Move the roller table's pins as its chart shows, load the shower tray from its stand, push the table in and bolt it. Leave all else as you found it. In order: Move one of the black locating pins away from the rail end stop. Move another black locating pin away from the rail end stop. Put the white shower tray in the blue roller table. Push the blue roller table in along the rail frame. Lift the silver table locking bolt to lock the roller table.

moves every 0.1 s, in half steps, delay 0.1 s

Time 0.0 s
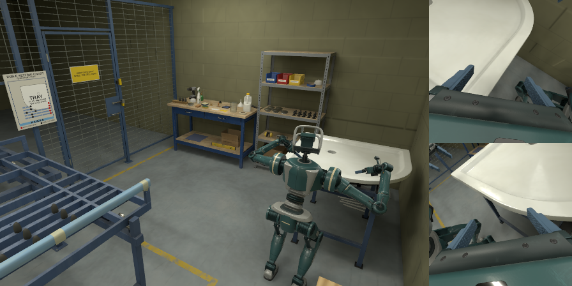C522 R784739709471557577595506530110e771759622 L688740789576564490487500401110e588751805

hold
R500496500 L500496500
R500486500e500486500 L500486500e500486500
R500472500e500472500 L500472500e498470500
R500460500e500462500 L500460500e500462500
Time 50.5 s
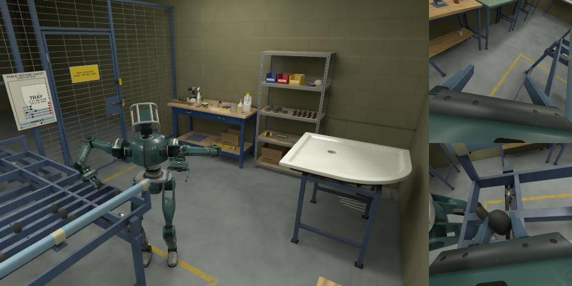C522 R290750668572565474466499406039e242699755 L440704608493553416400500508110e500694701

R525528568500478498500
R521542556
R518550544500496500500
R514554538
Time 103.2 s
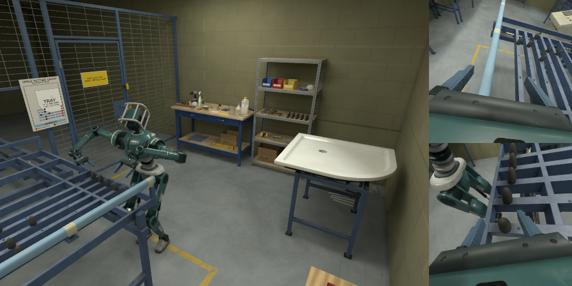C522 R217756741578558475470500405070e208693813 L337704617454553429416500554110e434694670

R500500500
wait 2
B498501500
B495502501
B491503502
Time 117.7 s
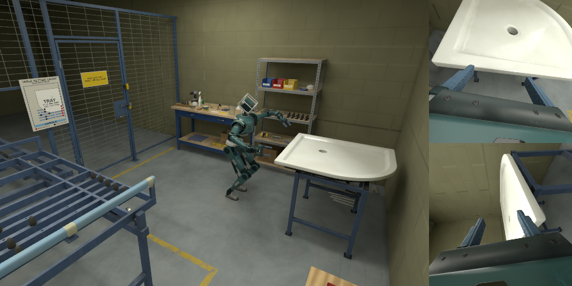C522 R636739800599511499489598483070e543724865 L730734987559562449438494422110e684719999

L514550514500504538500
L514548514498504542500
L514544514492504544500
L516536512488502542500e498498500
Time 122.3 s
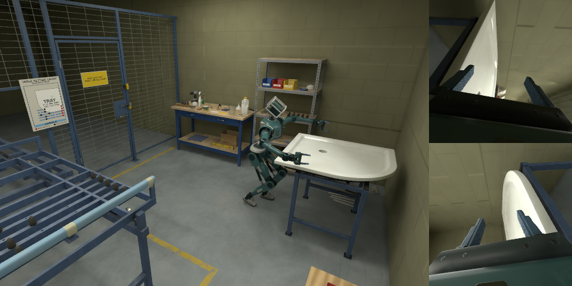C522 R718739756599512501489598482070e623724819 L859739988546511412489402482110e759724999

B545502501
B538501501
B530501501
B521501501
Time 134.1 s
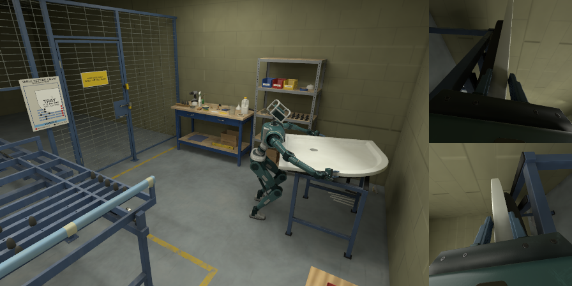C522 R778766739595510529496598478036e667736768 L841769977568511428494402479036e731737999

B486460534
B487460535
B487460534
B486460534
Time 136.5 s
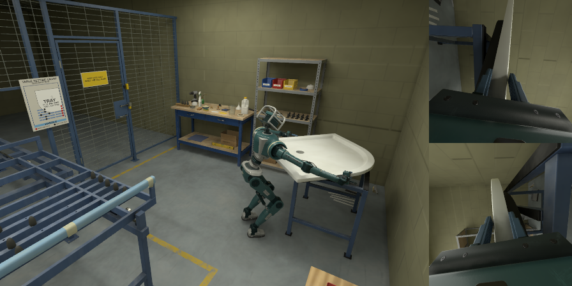C522 R805766738573511567505598479036e693736715 L757769979593512465504402479036e646736958

hold
hold
hold
hold
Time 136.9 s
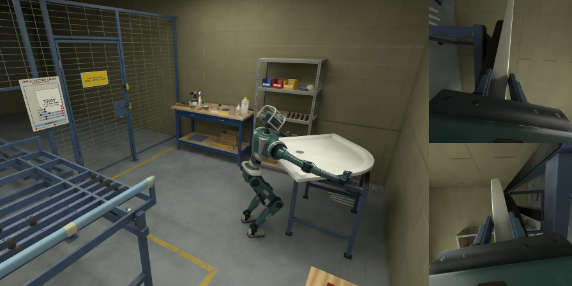C522 R805766738573510568506598479036e693736715 L757769979593511465504402479036e646737957

hold
hold
hold
hold
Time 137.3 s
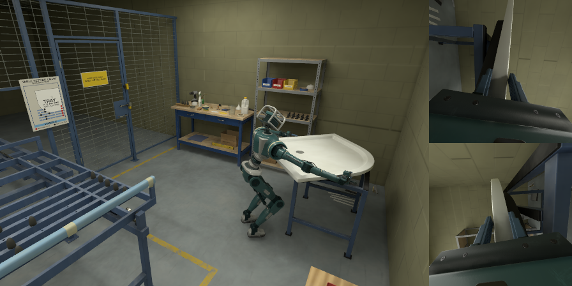C522 R805766738573511567505598479036e693736715 L757769979593512465505402479036e646736957

B499498502
B496493507
B491485515
B486477523
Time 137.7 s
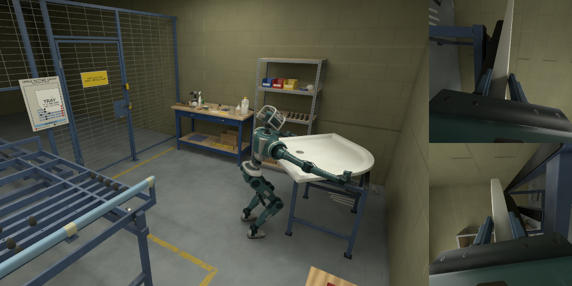C522 R806766738573510568506598479036e693736714 L756769979593511466503402479036e644737956

B483472528
B481469530
B481469530
B483472528
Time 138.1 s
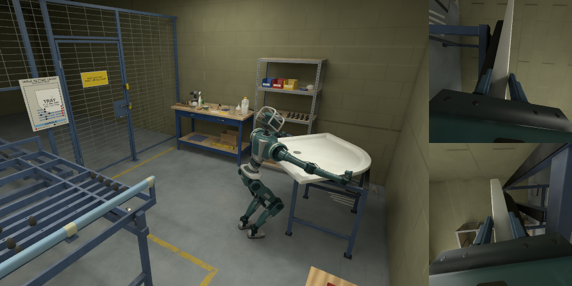C522 R808766741567511574506598479036e698735707 L738769977596512474507402479036e629736945

B487478523
B491485515
B496493507
B499497503
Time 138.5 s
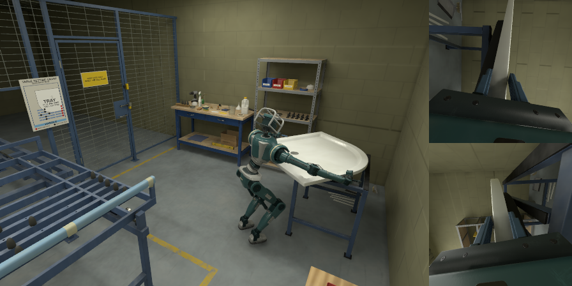C522 R809766743561510578509598480036e702736702 L723769974597511481507402479036e617737934

B500494504
B499488509
B498482514
B497477517
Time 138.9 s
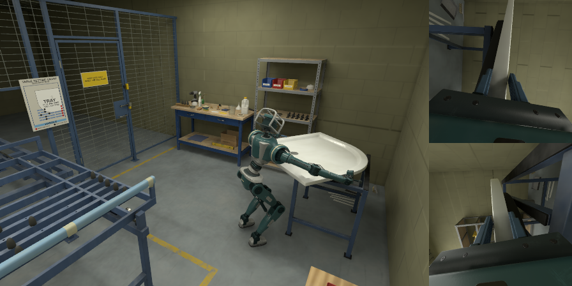C522 R811766743560511579508598480036e704736701 L721770973598512482508402480036e616736932

B496472520
B495469523
B495467525
B496465526
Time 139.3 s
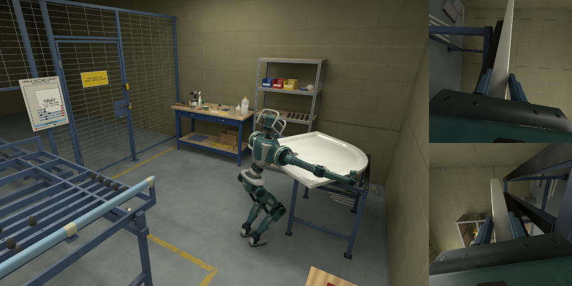C522 R816766744556510582511598481036e713736695 L715769968599511487508402480036e610737920

B496464526
B496464526
B495466526
B496468525
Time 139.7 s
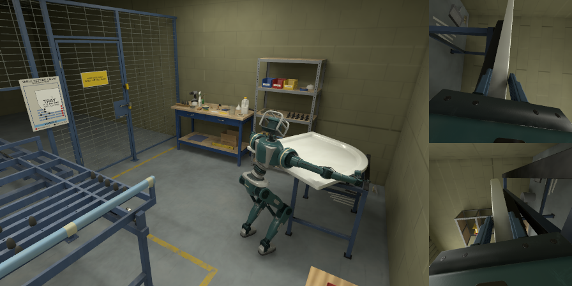C522 R824766745549511586511598481036e725736688 L705769961599512495511402481036e605736905

B496471522
B497474519
B497478516
B498483513
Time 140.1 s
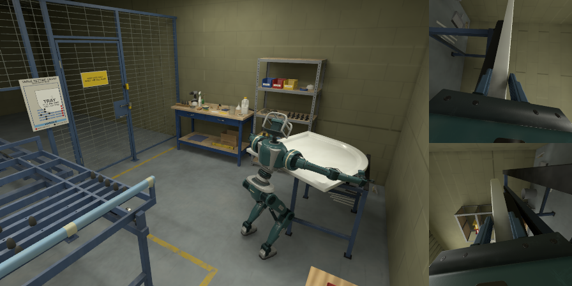C522 R831766747542511590513598482036e735736684 L696769953599512503512402482036e601736891

B498489509
B499495504
B500497502
B501494505
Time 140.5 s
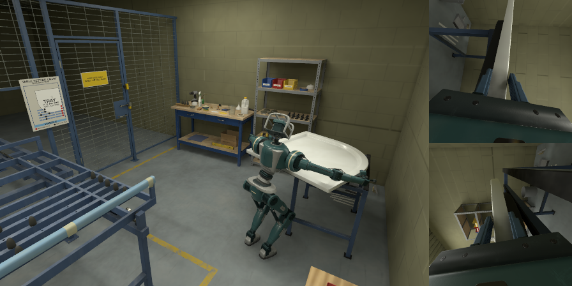C522 R834766748540511591513598483036e740736682 L693769950599512506513402482036e599736885

B502487512
B504481518
B505475522
B506471526
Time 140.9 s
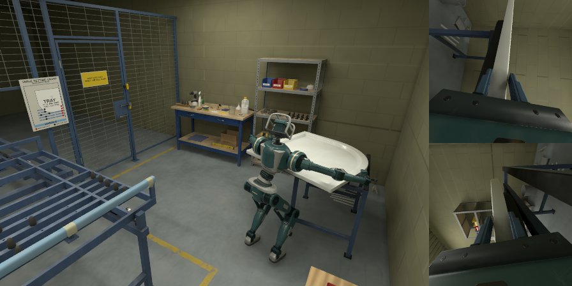C522 R837766751537511592513598483036e746736682 L690770948599512509514402483036e599736881

B506468529
B507466530
B507466531
B507466531
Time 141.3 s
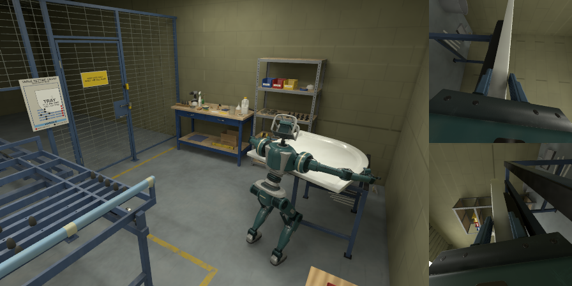C522 R847766760529510595516598485036e762736683 L683769944598511517514402483036e598737868

B506468530
B506471527
B505475523
B504480518
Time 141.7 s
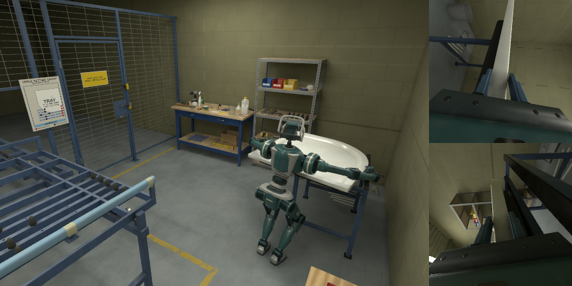C522 R856766770520511597516598485036e778736686 L677769938596512526517402486036e599736856

B503485513
B502492508
hold
hold
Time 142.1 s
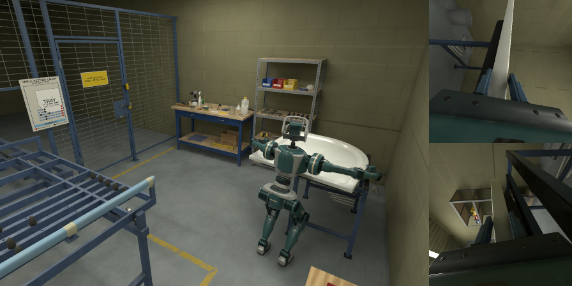C522 R861766775516510598518598487036e786736687 L674769935595511530516402485036e600737850

hold
hold
hold
hold
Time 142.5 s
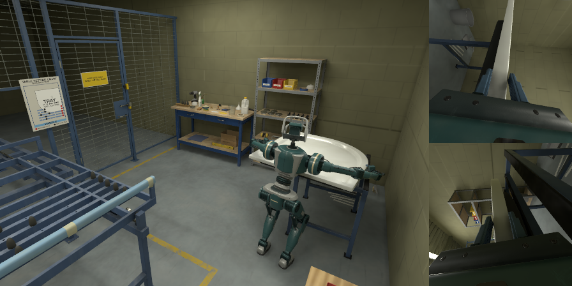C522 R860766775516511598517598486036e786735687 L673769936595512530517402486036e599736850

hold
hold
B500498501
B500494504
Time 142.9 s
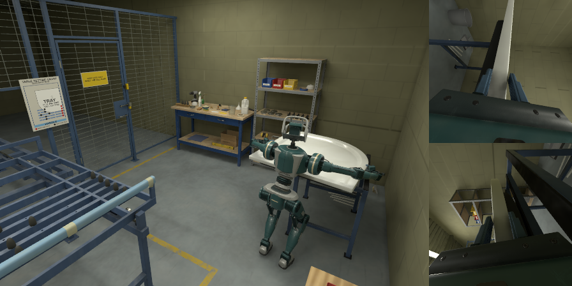C522 R860766775516510598517598487036e786736687 L674769936595511530516402485036e599737850

B499489508
B499484511
B498480514
B498476516
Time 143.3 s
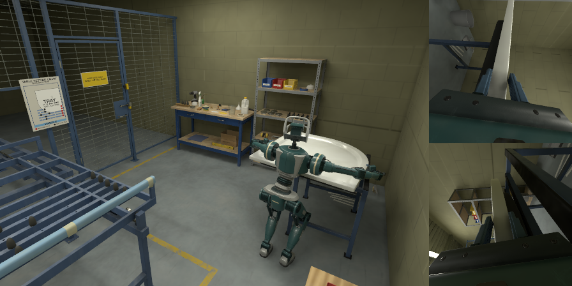C522 R862766776514511598517598487036e790736687 L672769933594512532517402486036e600736845

B498472519
B498469521
B498467523
B498465524
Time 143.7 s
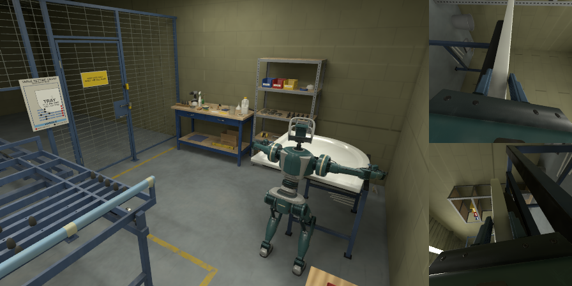C522 R868766779508511599518598488036e801736686 L669769925592512537518402487036e602736834

B498464525
B498463525
B498463525
B498464525
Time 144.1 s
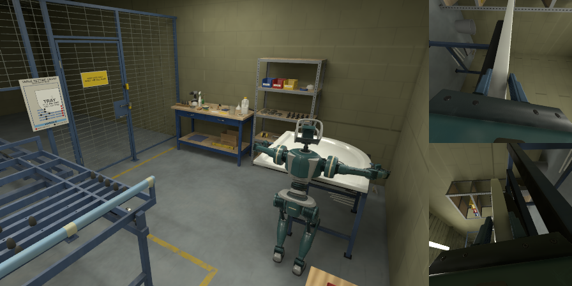C522 R875766784501510599519598490036e815736686 L666769914589511544518402488036e606736818

B498466524
B498468522
B499471520
B499474518
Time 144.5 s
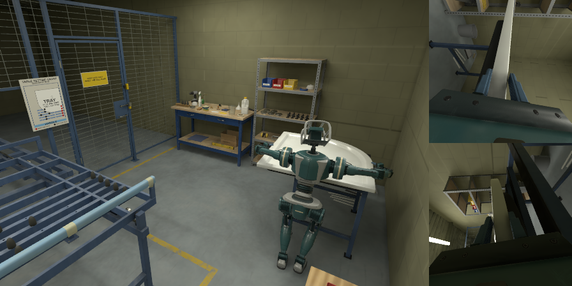C522 R881766789494511599519598490036e829736687 L664769905586512550520402490036e611736804

B499478515
B498482512
B499486510
B499491507
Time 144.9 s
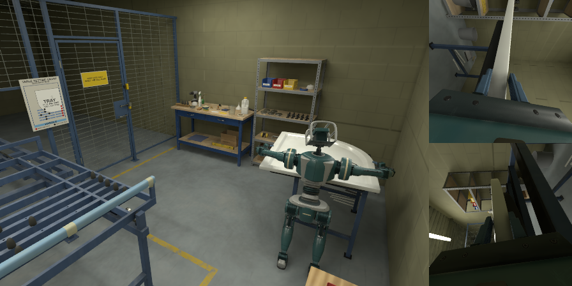C522 R886766793489510599520598493036e838736689 L663769897583511555520402490036e615737794

hold
hold
hold
hold
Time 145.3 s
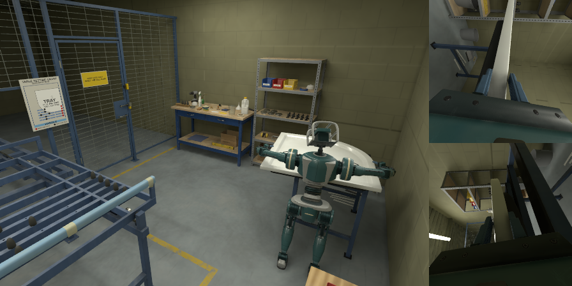C522 R887766794488511599520598491036e840736689 L662770895582513555520402492036e615736792

hold
hold
hold
hold
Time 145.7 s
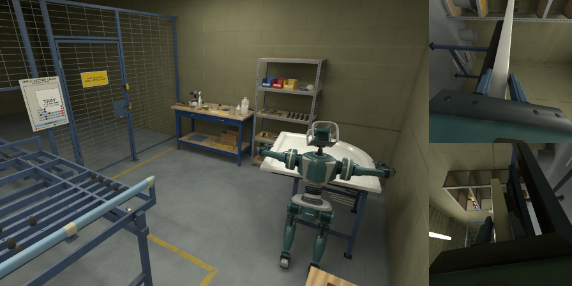C522 R887766794488510599521598493036e840736689 L662769895582511556520402490036e615737792

R496422498 L502416496
R496424498 L502418498
R496428500518500500500 L502420498
R496432500 L500424498512498484500
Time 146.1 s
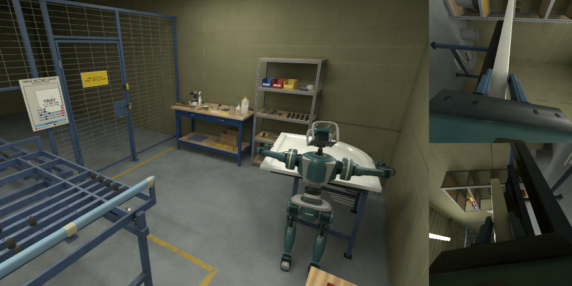C522 R887766794488511599520598491036e840736689 L663770895582512555520402491036e616737792

R496436500 L500426498510498486500
R496436498514500502500 L502430500
R496436498512500502500 L502432500508500488500
R496438498 L502432500508498488500
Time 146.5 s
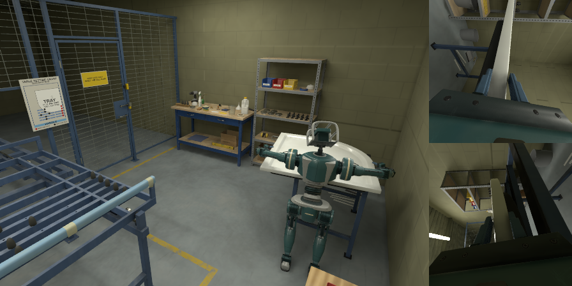C522 R887769794488511599520598491036e840737691 L662772895582512555520402491036e617738793

R496440500514500502500 L502432500
R496442500 L502434500510498486500
R496446502512500502500 L502442502508498488500
R496452502 L502452502
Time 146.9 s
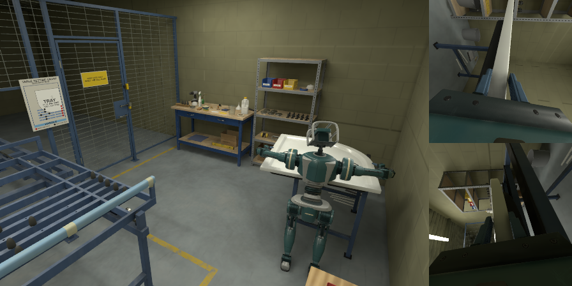C522 R887771794488513598520598490036e840738692 L663774895582514555521403492036e618739793

R496456504510500500500 L502460502506498490500
R496462504508500500500 L502468504504498492500
R498466504506500500500 L502476504
R496470506 L502484504
